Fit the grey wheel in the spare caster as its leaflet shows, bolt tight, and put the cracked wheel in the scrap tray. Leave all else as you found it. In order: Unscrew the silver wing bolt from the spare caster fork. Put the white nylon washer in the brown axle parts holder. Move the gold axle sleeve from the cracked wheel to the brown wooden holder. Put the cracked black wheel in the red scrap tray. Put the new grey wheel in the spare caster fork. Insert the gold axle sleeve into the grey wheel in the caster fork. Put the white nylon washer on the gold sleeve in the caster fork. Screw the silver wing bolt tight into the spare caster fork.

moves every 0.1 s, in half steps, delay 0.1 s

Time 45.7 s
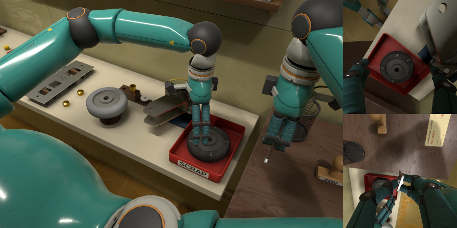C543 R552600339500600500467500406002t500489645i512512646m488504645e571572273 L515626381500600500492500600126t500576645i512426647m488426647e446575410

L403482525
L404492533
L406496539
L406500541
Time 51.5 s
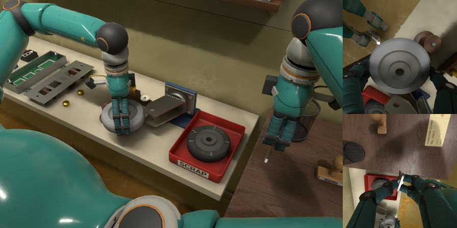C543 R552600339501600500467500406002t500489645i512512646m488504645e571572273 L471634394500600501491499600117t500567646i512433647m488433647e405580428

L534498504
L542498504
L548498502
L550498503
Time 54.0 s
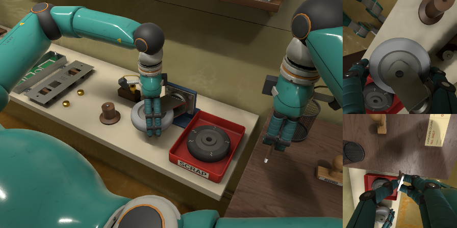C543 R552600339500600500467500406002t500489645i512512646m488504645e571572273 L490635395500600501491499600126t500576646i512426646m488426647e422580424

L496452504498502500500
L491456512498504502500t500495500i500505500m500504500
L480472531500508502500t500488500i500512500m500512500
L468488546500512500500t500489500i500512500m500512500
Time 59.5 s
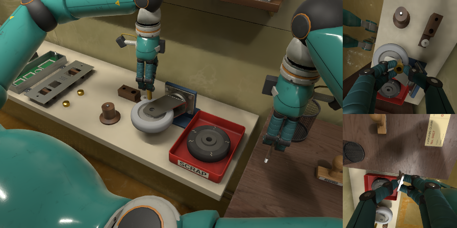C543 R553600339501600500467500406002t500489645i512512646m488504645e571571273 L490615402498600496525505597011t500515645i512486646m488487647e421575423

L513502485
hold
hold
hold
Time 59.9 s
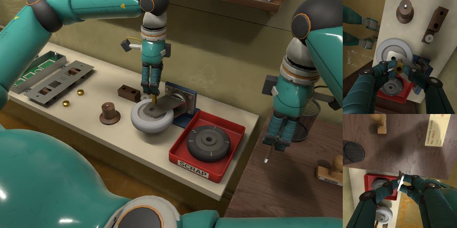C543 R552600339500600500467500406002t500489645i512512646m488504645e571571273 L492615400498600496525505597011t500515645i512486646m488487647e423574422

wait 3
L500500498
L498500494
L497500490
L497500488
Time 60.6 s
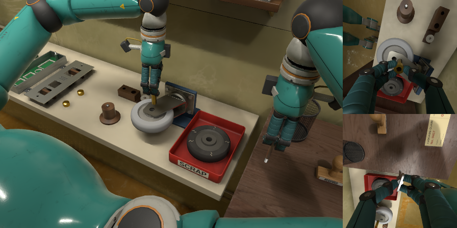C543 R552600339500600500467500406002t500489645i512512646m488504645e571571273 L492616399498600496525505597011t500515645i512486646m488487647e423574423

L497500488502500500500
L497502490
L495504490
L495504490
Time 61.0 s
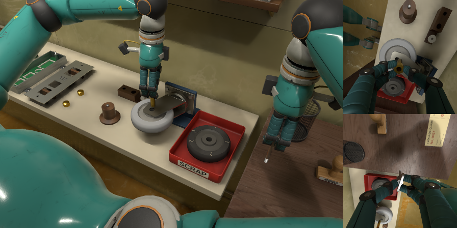C543 R552600339500600500467500406002t500489645i512512646m488504645e571571273 L491616397498600497525504597011t500515645i512486646m488487647e423574422

L496504492
L498508494
L500510498
L500512500
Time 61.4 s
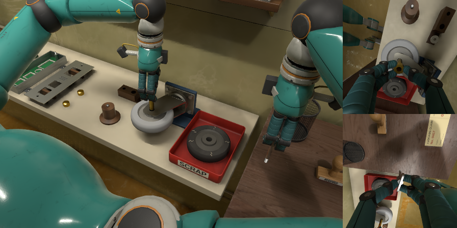C543 R552600339500600500467500406002t500489645i512512646m488504645e571571273 L490618396498600496525504597011t500515645i512486646m488487647e422575423

L500512500
L500510500
L500510500e494498502
L500512500
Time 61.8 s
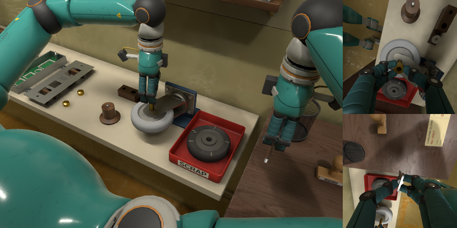C543 R552600339500600500467500406002t500489645i512512646m488504645e571571273 L490620396498600496525504597011t500515645i512486646m488487647e422576423

L500510500
L500512500
L500512500
L500512500
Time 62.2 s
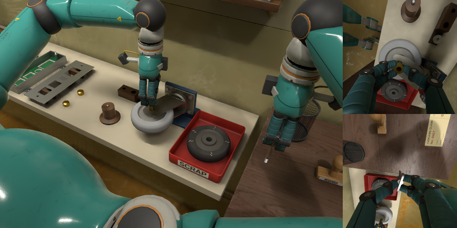C543 R552600339500600500467500406002t500489645i512512646m488504645e571571273 L490623396498600496525504597011t500515645i512486646m488487647e422577423

L500510500
L500510500
L500512500
L500512500
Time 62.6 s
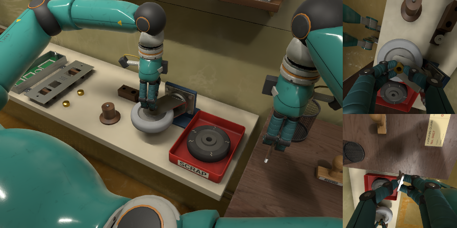C543 R552600339500600500467500406002t500489645i512512646m488504645e571571273 L490625396498600496525504597011t500515645i512486646m488487647e422578424

L500512500t500486495
L500508500t500493498i500506498m500505498
L500504500t500501500i500499500m500499500
Lt500502500i500498500m500498500
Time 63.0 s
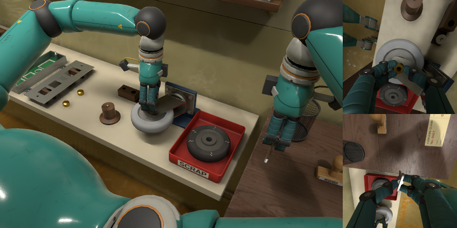C543 R552600339500600500467500406002t500489645i512512646m488504645e571571273 L490627396498600497525504597013t500515645i512485647m488486647e422579424

Lt500503500i500497500m500498500
Lt500504500i500497500m500497500
Lt500510500i500492500m500490500
Lt500511500m500491500
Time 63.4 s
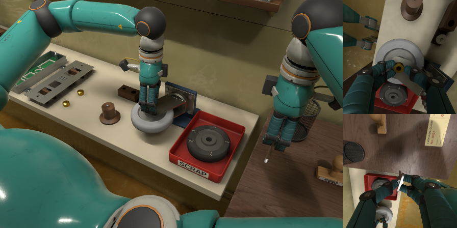C543 R552600339500600500467500406002t500489645i512512646m488504645e571571273 L490627396498600497525504597021t500519645i512481647m488482647e422579424

Lt500511500
Lt500508501
hold
hold
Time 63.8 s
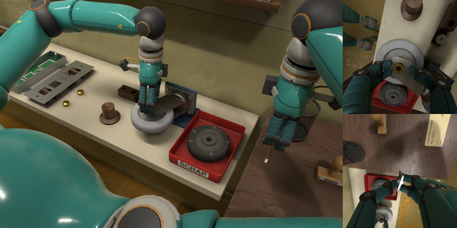C543 R552600339500600500467500406002t500489645i512512646m488504645e571571273 L490627396498600497525504597036t500529645i512476647m488475647e422579424

L498486502
L496474506498502498500t500505500i500497500m500497500
L489476523t500501500
L478488543t500498500i500497500
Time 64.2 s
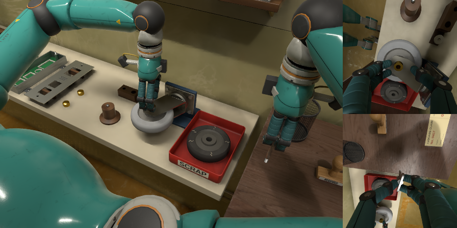C543 R553600339500600500467500406002t500489645i512512646m488504645e571571273 L489623398499600496526504596042t500532646i512474647m488473647e420577424

L467498564
L460506578
L466520578
L476534573
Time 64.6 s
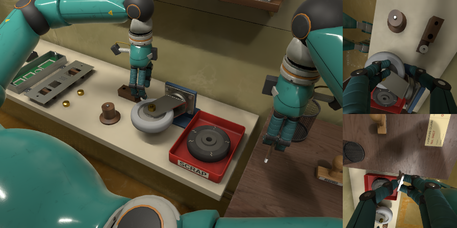C543 R552600339500600500467500406002t500489645i512512646m488504645e571571273 L482624413500600495526504596040t500529646i512472647m488472647e410580427

L489548562
L499556554
L504560548
L504558542
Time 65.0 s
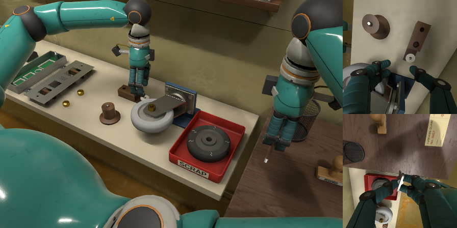C543 R552600339500600500467500406002t500489645i512512646m488504645e571571273 L481636426499600495526505596040t500529646i512472647m488472647e407586429

L504546532
L503532522
L501514512
L500504504
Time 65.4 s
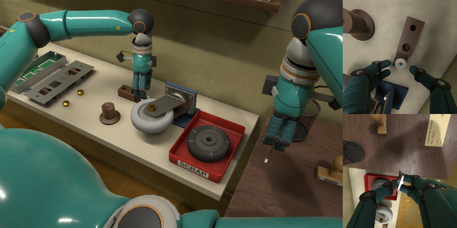C543 R552600339500600500467500406002t500489645i512512646m488504645e571571273 L482643431499600495526505596040t500529646i512472647m488472647e408590429

hold
L500500500
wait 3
L500510500t500498500i500501500m500501500
L500520500
L500522500
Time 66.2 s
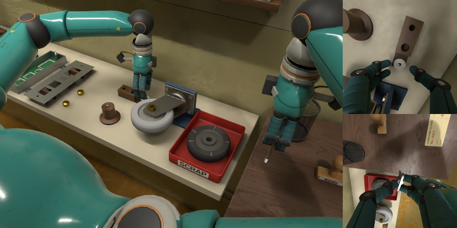C543 R552600339500600500467500406002t500489645i512512646m488504645e571571273 L482645431499600496526504596039t500528646i512473647m488472647e408591429

L500516500t500496500i500505500m500505500
L500512500t500494500i500506500m500506500
L500512500i500506500m500506500
Lt500494500i500506500m500506500
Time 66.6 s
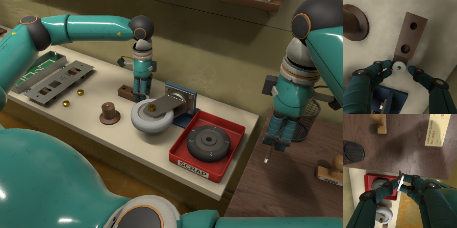C543 R552600339500600500467500406002t500489645i512512646m488504645e571571273 L482648431499600496526504596030t500524646i512477647m488477647e408593429

Lt500494500i500506500m500506500
L500500500t500494500i500506500m500506500
Lt500498499i500503499m500503499
Lt500494497i500505497m500505497
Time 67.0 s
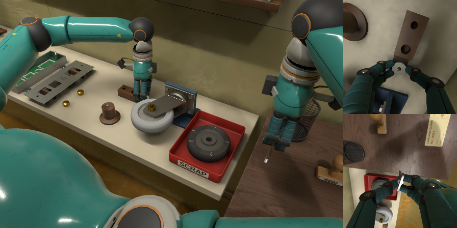C543 R552600339500600500467500406002t500489645i512512646m488504645e571571273 L482649431499600496526504596021t500520646i512481648m488481648e408593429

Lt500490495i500508496m500508496
L500498502t500489496i500509497m500509497
L500490502
L500480502
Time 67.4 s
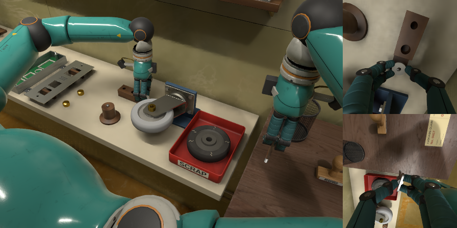C543 R552600339500600500467500406002t500489645i512512646m488504645e571571273 L482648431499600496526504596020t500518645i512482646m488482647e408592429

L500472500
L500466498
L501454488
L497444476500500502500e502464496
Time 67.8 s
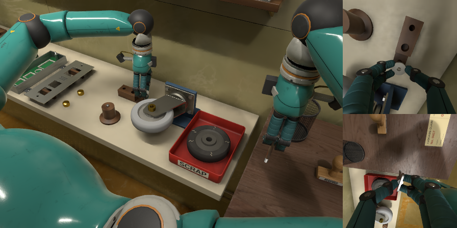C543 R552600339500600500467500406002t500489645i512512646m488504645e571571273 L482640430499600496526504596020t500519645i512482647m488482647e408589429

L496434460
L497430446
L503434436
L509446432
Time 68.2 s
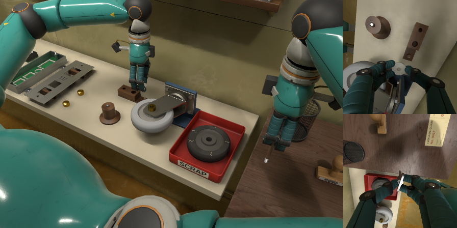C543 R552600339500600500467500406002t500489645i512512646m488504645e571571273 L481626419499600496526504596020t500519645i512482646m488482647e409581428

L520462429
L528476429
L532488432
L531492436
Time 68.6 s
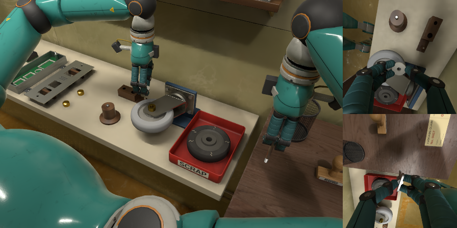C543 R552600339500600500467500406002t500489645i512512646m488504645e571571273 L486620404499600496526504596020t500519645i512482646m488482647e416577425

L527494449
L518496465
L509498482
hold
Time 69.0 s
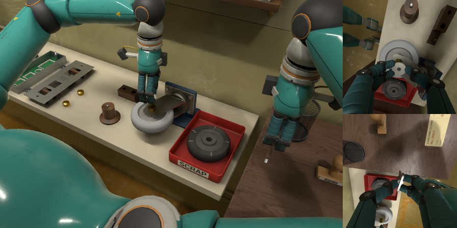C543 R552600339500600500467500406002t500489645i512512646m488504645e571571273 L490619396499600496526504596020t500519645i512482646m488482647e422575423

hold
hold
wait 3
L500514500
L498526500
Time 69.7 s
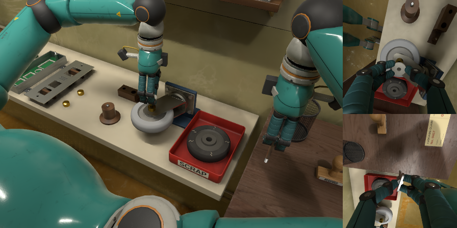C543 R552600339500600500467500406002t500489645i512512646m488504645e571571273 L490620396499600496526504596020t500519645i512482646m488482647e422576423

L498526500
L500518500
L500512498
L500510498
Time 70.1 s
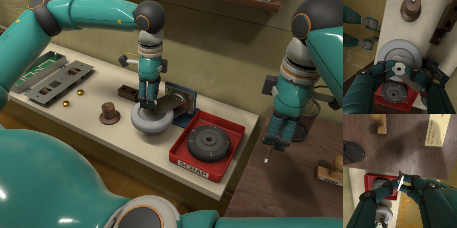C543 R552600339500600500467500406002t500489645i512512646m488504645e571571273 L490624396499600496526505596020t500519645i512482646m488482647e422578424

L500510500
L500510500t500492497i500506498m500506498
Lt500497499i500502499m500502499
L500502500t500501500i500499500m500499500
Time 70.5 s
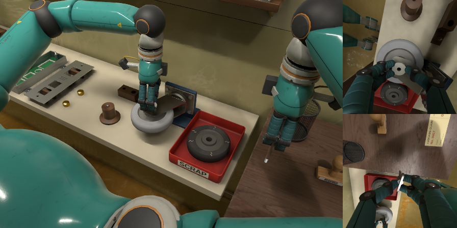C543 R552600339500600500467500406002t500489645i512512646m488504645e571571273 L490626396499600496526504596020t500519645i512482647m488482647e422579424

Lt500502500i500498500m500498500
Lt500503500i500497500m500497500
Lt500504500i500496500m500496500
Lt500508500i500491500m500491500
Lt500507500i500493500m500493500
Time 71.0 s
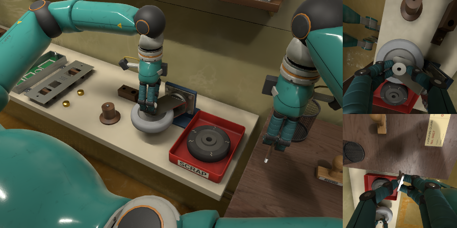C543 R552600339500600500467500406002t500489645i512512646m488504645e571571273 L490626396499600496526504596028t500523645i512478647m488478647e422579424

hold
Ri500488495m500489495
hold
hold
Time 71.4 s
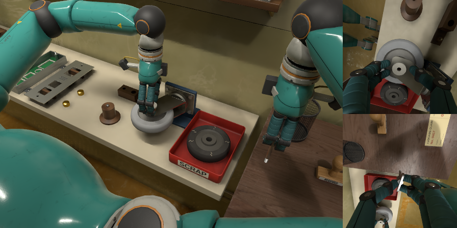C543 R552600339500600500467500406002t500489645i512512646m488504645e571571273 L490626396499600496526504596040t500529645i512472647m488472647e422579424

L498484500
R498500502 L496468504t500504500i500496500m500496500
R483500513500494500500 L485464513t500513500i500488500m500488500
R467502528500488500500 L471470525t500519500i500481500m500481500
